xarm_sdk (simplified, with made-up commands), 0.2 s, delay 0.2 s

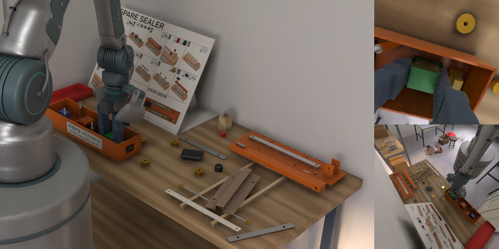R 419 219 36, 0 0 -100, 15 -99 0, 35. Base. Camera -418 -1043 895, 58 67 -47, 77 -64 4
arm.set_servo_cartesian([419.1, 218.8, 36.2, -179.8, 0.2, 8.5])
arm.set_gripper_position(334)
base.move(0.0, 0.0, 0.0)

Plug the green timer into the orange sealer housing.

arm.set_servo_cartesian([419.4, 217.4, 36.9, -179.9, 0.2, 8.4])
arm.set_gripper_position(467)
